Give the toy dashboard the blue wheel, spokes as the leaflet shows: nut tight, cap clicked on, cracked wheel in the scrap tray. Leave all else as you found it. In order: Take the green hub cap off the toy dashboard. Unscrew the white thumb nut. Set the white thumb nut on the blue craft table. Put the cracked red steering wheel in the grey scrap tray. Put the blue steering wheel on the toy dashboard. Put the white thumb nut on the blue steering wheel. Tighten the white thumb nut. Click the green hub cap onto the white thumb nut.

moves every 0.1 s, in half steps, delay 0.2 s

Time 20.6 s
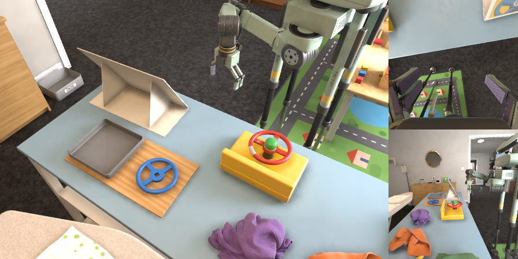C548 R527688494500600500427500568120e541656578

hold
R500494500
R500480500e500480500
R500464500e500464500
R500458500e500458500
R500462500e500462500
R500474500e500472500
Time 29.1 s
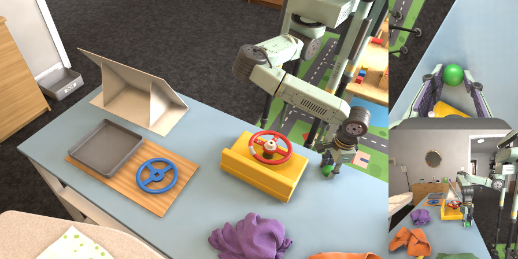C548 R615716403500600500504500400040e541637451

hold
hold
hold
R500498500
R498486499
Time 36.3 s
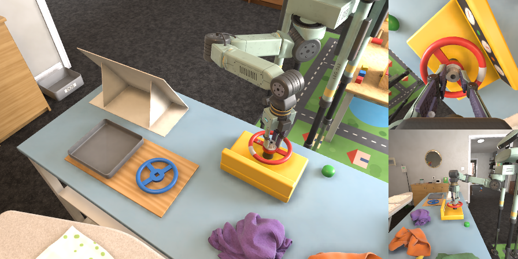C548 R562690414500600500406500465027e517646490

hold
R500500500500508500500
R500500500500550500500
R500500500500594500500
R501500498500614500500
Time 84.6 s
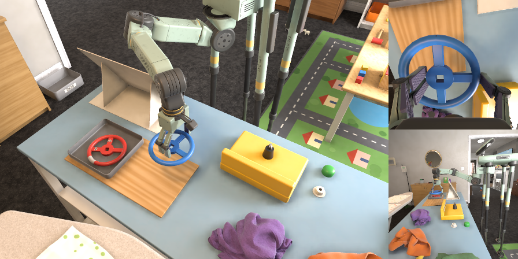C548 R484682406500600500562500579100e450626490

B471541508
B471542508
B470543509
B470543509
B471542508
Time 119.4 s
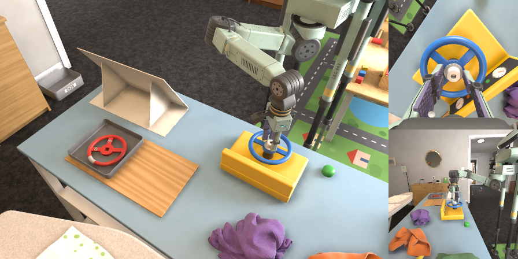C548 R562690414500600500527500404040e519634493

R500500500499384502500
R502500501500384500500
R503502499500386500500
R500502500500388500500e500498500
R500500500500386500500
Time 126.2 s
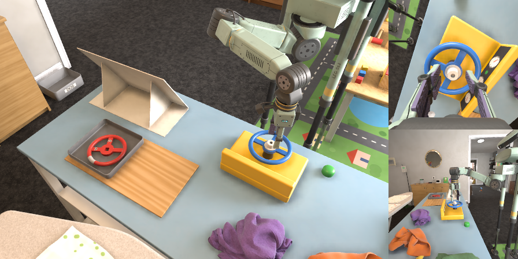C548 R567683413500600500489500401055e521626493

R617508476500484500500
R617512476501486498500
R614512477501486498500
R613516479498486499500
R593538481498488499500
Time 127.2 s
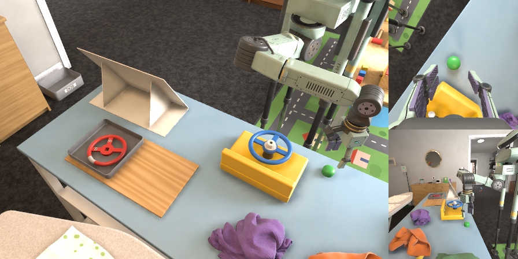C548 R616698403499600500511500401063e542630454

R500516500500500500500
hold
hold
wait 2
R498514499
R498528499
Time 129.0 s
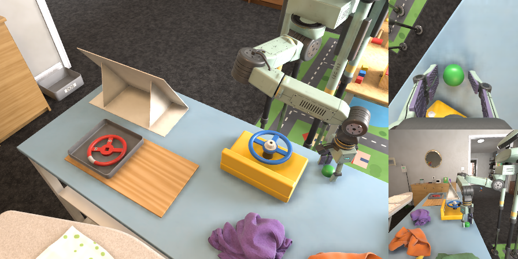C548 R615716403500600500511500401062e541640452

hold
hold
hold
hold
hold
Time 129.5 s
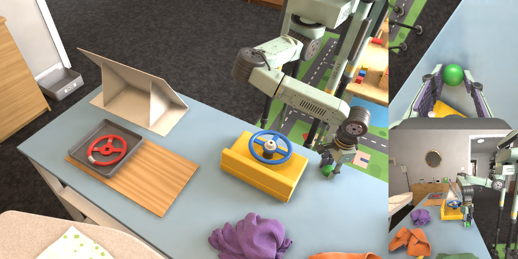C548 R615716403500600500511500401040e541640452

R500500500500500500490
hold
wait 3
R500484500
R500464500
R500432500
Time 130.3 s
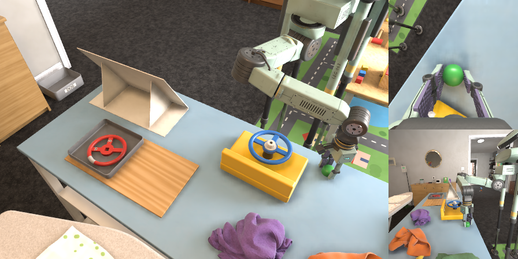C548 R615716403500600500511500401040e541640452

R498406499
R496392500
R487388502e499454522
R457406508
R423430514
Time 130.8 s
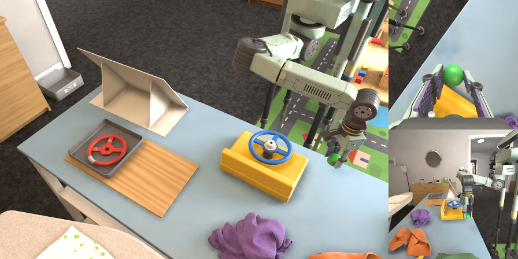C548 R615696403500600500511500401040e541630455

R399462521
R388488524e443512578
R382498526
R383500524
R389500522
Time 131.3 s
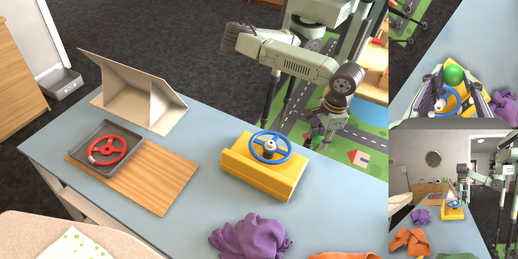C548 R594680407500600500511500401040e530626472

R397500520
R420508515
R443518512e481522533
R468524507
R489524503
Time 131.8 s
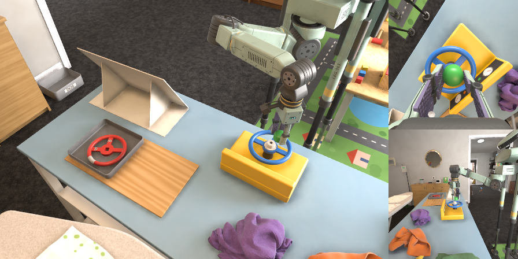C548 R567680413501600500511500401040e521630491

R500514500
hold
R500500500
hold
hold
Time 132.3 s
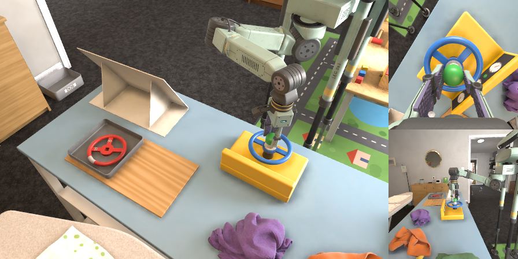C548 R562685414500600500511500401040e519633493

hold
R500508500
R503516499
R503520499
R500520500
R500520500
R500520500
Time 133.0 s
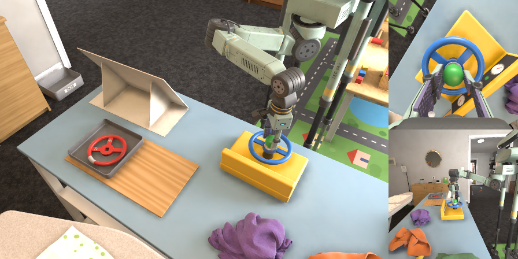C548 R562688414500600500511500401040e519635493

R500518500
R499518502
hold
hold
R499512502
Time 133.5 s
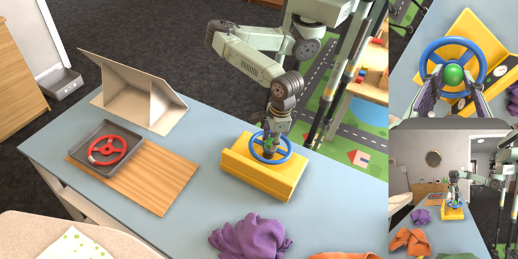C548 R562691414500600500511500401040e518636493

R500506500
R500502500
R500500500
hold
hold
R499500502500500500522
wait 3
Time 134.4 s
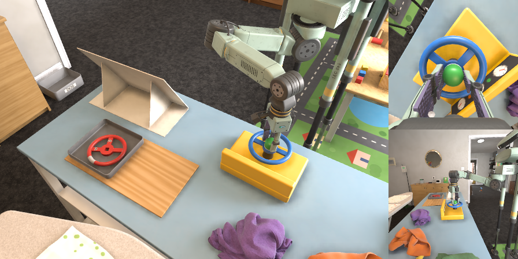C548 R562691414500600500511500401040e518636493

hold
hold
R500490500
R500474500
R503450506
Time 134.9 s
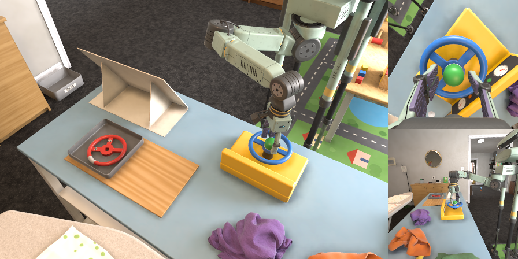C548 R562691414500600500511500401062e518636493

R508422518
R519422543500500500534e505466528
R533448576
R539476591
R536488587
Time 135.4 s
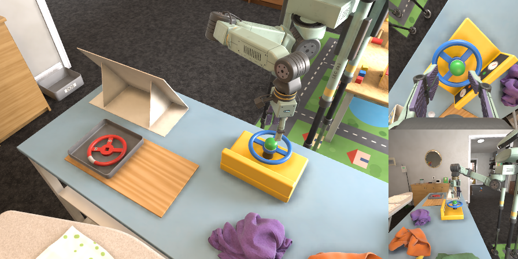C548 R564676419500600500511500401063e520629496

R527496566
R516498541e496506523
R510500524
hold
hold
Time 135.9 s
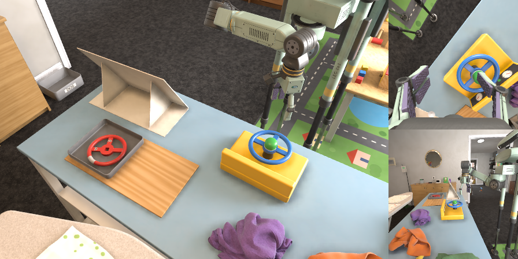C548 R572672438499600499511499401096e519626510

R500500500
hold
hold
hold
hold
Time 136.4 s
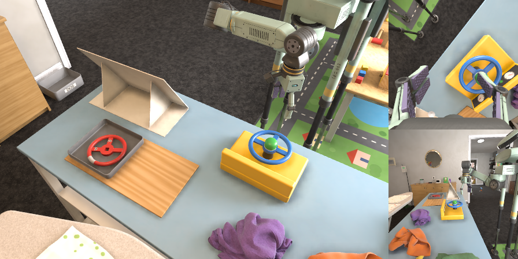C548 R572672439500600500511500401096e519627510

hold
hold
hold
hold
hold
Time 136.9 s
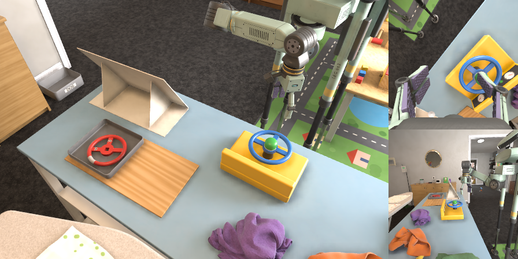C548 R572672439500600500511500401096e519627510

done
